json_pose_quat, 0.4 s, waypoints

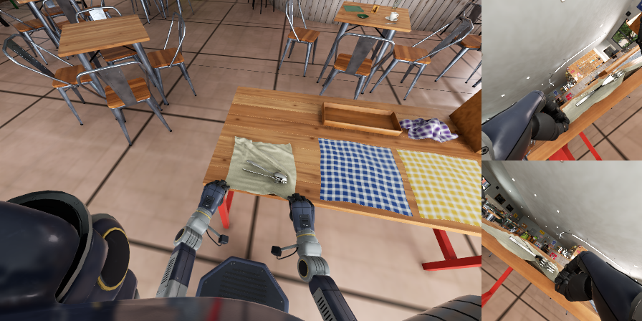R 412 -120 9, 75 16 -64, 63 13 77, 0, tips 14 42 125, 21 52 126, 4 52 126, -12 46 121, -28 49 109. L 413 137 11, 75 -16 -64, -62 14 -77, 0, tips 14 -42 125, 21 -49 125, 4 -51 127, -13 -47 122, -28 -48 110. Base. Head 12 54. Camera 102 14 660, 57 12 -81, 20 -98 0
{"right": {"position": [0.412, -0.120, 0.009], "rotation": [0.266, 0.572, 0.703, 0.328], "gripper": 0.000, "thumb": [0.014, 0.042, 0.125], "index": [0.021, 0.052, 0.126], "middle": [0.004, 0.052, 0.126], "ring": [-0.012, 0.046, 0.121], "little": [-0.028, 0.049, 0.109]}, "left": {"position": [0.413, 0.137, 0.011], "rotation": [0.268, -0.567, 0.706, -0.328], "gripper": 0.000, "thumb": [0.014, -0.042, 0.125], "index": [0.021, -0.049, 0.125], "middle": [0.004, -0.051, 0.127], "ring": [-0.013, -0.047, 0.122], "little": [-0.028, -0.048, 0.110]}, "base": [0.000, 0.000, 0.000], "head": [0.201, 0.949]}

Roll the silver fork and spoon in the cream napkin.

{"right": {"position": [0.410, -0.120, 0.017], "rotation": [0.265, 0.573, 0.703, 0.327], "thumb": [0.016, 0.054, 0.121], "index": [0.020, 0.044, 0.123], "middle": [0.005, 0.046, 0.124]}, "left": {"position": [0.411, 0.137, 0.019], "rotation": [0.267, -0.568, 0.706, -0.328], "thumb": [0.016, -0.057, 0.119], "index": [0.020, -0.042, 0.122], "middle": [0.004, -0.044, 0.123], "little": [-0.027, -0.048, 0.110]}, "head": [0.199, 0.949]}
